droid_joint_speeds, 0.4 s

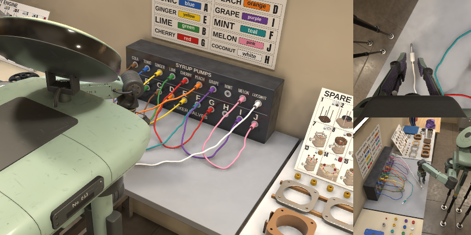R joints -92 110 75 130 -111 -100 -162, 518 172 81, -11 18 -98, 85 53 0, 28. Torso joints 619. Base. Camera -378 -583 923, 73 43 -52, 53 -85 4

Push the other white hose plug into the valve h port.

[0.12, -0.05, 0.25, 0.04, 0.16, 0.12, -0.26, 0.77, 0.000, 0.000, 0.000, 0.000]
